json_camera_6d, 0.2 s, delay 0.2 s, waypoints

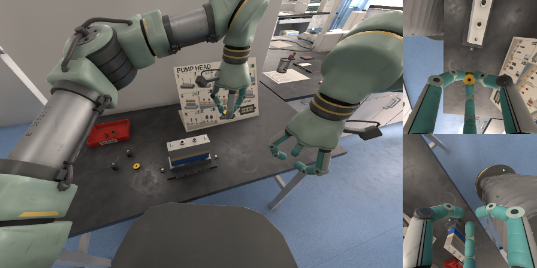R 222 64 363, 0 70 71, -69 52 -51, 24, tips 0 -20 132, 18 10 133, -17 10 132. L 80 -71 452, 0 70 71, -83 -39 39, 19, tips 0 16 146, 16 -9 146, -16 -9 146. Base. Head 3 45. Camera 1334, 0 -70 -71
{"right": {"position": [0.222, 0.064, 0.363], "rotation": [0.726, 0.487, -0.485, -0.687, 0.516, -0.511], "gripper": 0.024, "thumb": [0.000, -0.020, 0.132], "index": [0.018, 0.010, 0.133], "middle": [-0.017, 0.010, 0.132]}, "left": {"position": [0.080, -0.071, 0.452], "rotation": [-0.552, 0.596, -0.583, -0.834, -0.392, 0.388], "gripper": 0.019, "thumb": [0.000, 0.016, 0.146], "index": [0.016, -0.009, 0.146], "middle": [-0.016, -0.009, 0.146]}, "base": [0.000, 0.000, 0.000], "head": [0.053, 0.786]}

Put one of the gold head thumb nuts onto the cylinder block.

{"right": {"position": [0.222, 0.064, 0.363], "rotation": [0.727, 0.485, -0.486, -0.687, 0.517, -0.510], "gripper": 0.024, "thumb": [0.000, -0.019, 0.132], "index": [0.018, 0.010, 0.133], "middle": [-0.017, 0.010, 0.132]}, "left": {"position": [0.014, -0.024, 0.483], "rotation": [0.360, 0.663, -0.656, -0.933, 0.254, -0.255], "gripper": 0.004, "thumb": [0.000, 0.008, 0.143], "index": [0.005, -0.003, 0.141], "middle": [-0.006, -0.003, 0.141]}, "base": [0.000, 0.000, 0.000], "head": [0.053, 0.786]}
